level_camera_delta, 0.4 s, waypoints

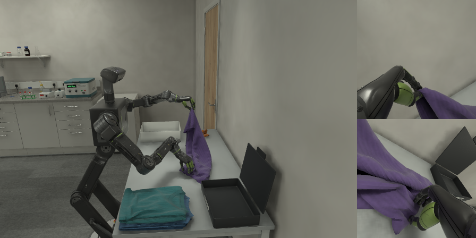R 40 821 1474, 3 100 -1, 92 -3 -39, 35, tips 15 22 124, 21 72 126, 4 73 125, -13 73 122, -28 75 110. L 100 471 1769, 58 82 1, -82 58 -2, 0, tips 15 -35 124, 22 -49 125, 8 -49 126, -12 -47 122, -28 -49 109. Base. Camera 852, -1 30 95, 100 2 0

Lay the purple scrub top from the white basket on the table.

R500506500499501500499t500499500i500500500m500500500r500500500l500500500 L500500500500500500501t505460479i496523488m497512494r500500500l500500500 B500500500
